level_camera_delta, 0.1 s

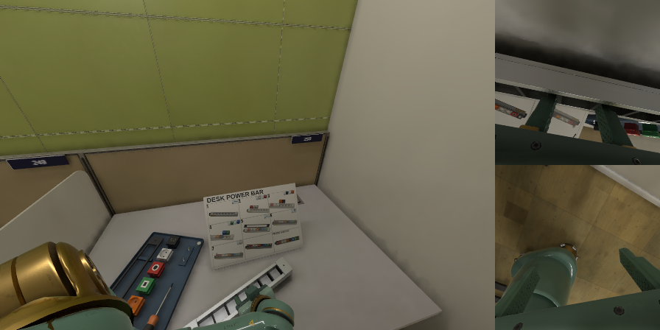R 436 662 -31, 0 100 0, 80 0 -61, 110. L -9 667 286, -38 72 58, -84 0 -55, 51. Base. Head 37 29. Camera 1463, 0 48 88, 100 0 0

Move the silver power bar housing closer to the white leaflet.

R500500500 L500501499500500500490 B500500500
